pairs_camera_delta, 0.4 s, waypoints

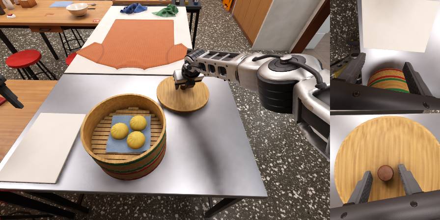R 83 -110 720, -9 25 96, 98 -17 13, 50. L -399 16 392, 1 64 77, 19 -75 63, 72. Base. Head 2 50. Camera 1323, 0 -64 -77

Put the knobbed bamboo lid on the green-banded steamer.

R: position x=+0 y=+1 z=+3 rotation rx=+0.1 ry=+0.0 rz=-0.1 grip=+10 | L: position x=+0 y=+0 z=+0 | base forward=+0 left=+0 turn_left=+0.0
